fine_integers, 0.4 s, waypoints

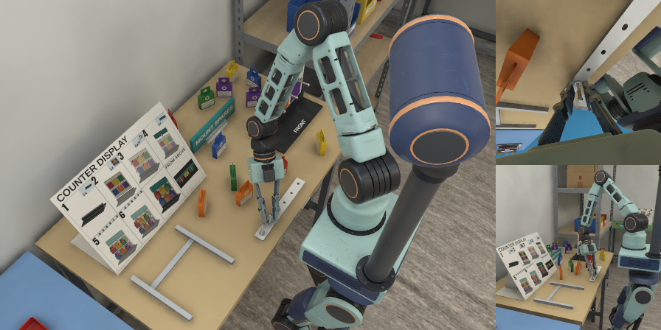R 262 30 861, -35 36 -86, -71 -71 -1, 22. Base. Camera -75 672 2018, 34 -52 -79, -84 -55 0
26208,2990,86058,-26361,10859,7060,2169,0,0,0

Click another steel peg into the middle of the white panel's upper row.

26217,3001,85879,-26403,10910,7115,0,-4,6,0
